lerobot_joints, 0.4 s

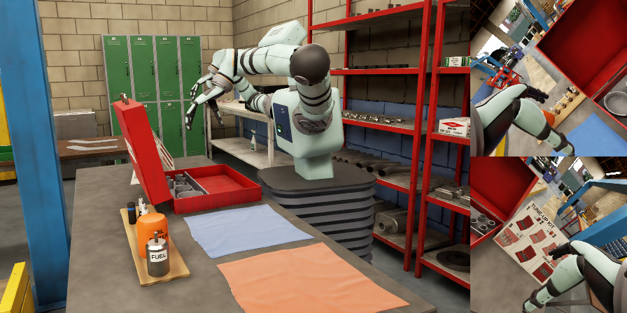R joints 4 86 54 117 -134 129 158, 348 -439 336, 0 0 -100, 100 0 0, 81, tips 13 -10 103, 18 89 104, 3 90 105. L joints 123 90 -84 134 118 -100 113, 413 226 298, 0 0 -100, -98 -19 0, 81, tips 13 10 103, 18 -89 104, 3 -90 105. Torso joints 230. Base. Camera 518 1314 448, -17 -96 -22, -98 18 -3
{"right_j1.pos": 3.8, "right_j2.pos": 85.7, "right_j3.pos": 53.9, "right_j4.pos": 116.9, "right_j5.pos": -134.0, "right_j6.pos": 128.9, "right_j7.pos": 158.5, "right_grip.pos": 100, "right_thumb_x.pos": 12.6, "right_thumb_y.pos": -10.3, "right_thumb_z.pos": 103.3, "right_index_x.pos": 17.8, "right_index_y.pos": 89.0, "right_index_z.pos": 104.3, "right_middle_x.pos": 3.4, "right_middle_y.pos": 89.5, "right_middle_z.pos": 105.3, "left_j1.pos": 123.3, "left_j2.pos": 90.2, "left_j3.pos": -84.5, "left_j4.pos": 134.4, "left_j5.pos": 117.9, "left_j6.pos": -100.3, "left_j7.pos": 112.9, "left_grip.pos": 100, "left_thumb_x.pos": 12.7, "left_thumb_y.pos": 10.3, "left_thumb_z.pos": 103.3, "left_index_x.pos": 17.8, "left_index_y.pos": -89.0, "left_index_z.pos": 104.3, "left_middle_x.pos": 3.4, "left_middle_y.pos": -89.5, "left_middle_z.pos": 105.3, "t1.pos": 230.0, "forward.pos": 0.0, "left.pos": 0.0, "turn_left.pos": 0.0}

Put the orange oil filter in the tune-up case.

{"right_j1.pos": 3.8, "right_j2.pos": 85.7, "right_j3.pos": 53.8, "right_j4.pos": 116.9, "right_j5.pos": -134.1, "right_j6.pos": 128.8, "right_j7.pos": 158.5, "right_grip.pos": 100, "right_thumb_x.pos": 12.6, "right_thumb_y.pos": -10.2, "right_thumb_z.pos": 103.3, "right_index_x.pos": 17.8, "right_index_y.pos": 89.0, "right_index_z.pos": 104.3, "right_middle_x.pos": 3.4, "right_middle_y.pos": 89.5, "right_middle_z.pos": 105.3, "left_j1.pos": 113.0, "left_j2.pos": 98.6, "left_j3.pos": -85.6, "left_j4.pos": 130.1, "left_j5.pos": 106.7, "left_j6.pos": -91.4, "left_j7.pos": 99.6, "left_grip.pos": 100, "left_thumb_x.pos": 12.7, "left_thumb_y.pos": 10.3, "left_thumb_z.pos": 103.3, "left_index_x.pos": 17.8, "left_index_y.pos": -89.0, "left_index_z.pos": 104.3, "left_middle_x.pos": 3.4, "left_middle_y.pos": -89.5, "left_middle_z.pos": 105.3, "t1.pos": 230.0, "forward.pos": 0.0, "left.pos": 0.0, "turn_left.pos": 0.0}
